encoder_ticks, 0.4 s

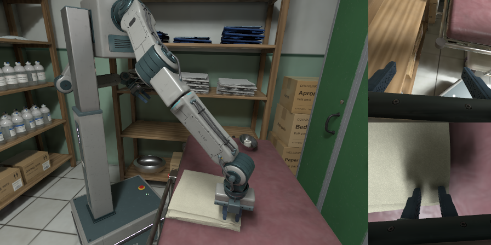R joints -34 58 42 115 -49 -111, 107 -799 706, 16 13 -98, 63 -78 0, 28. L joints -38 0 134 32 -60 -46, 313 145 890, 57 -45 -68, -62 -78 0, 110. Torso joints 853. Camera -334 -1102 1199, 59 74 -33, 79 -61 2
1664,2708,2530,3356,1492,784,28,1616,2050,3568,2409,1367,1528,110,853

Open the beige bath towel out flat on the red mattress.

1675,2704,2520,3349,1487,780,18,1616,2049,3568,2409,1366,1527,110,853
